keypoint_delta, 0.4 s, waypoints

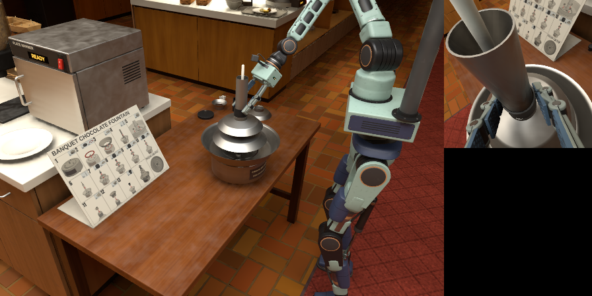R 86 620 1255, -60 70 -39, -54 0 84, 51. Base. Camera 923, 1 54 84, 100 -1 0

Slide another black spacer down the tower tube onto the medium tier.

R500500500512500482488500518
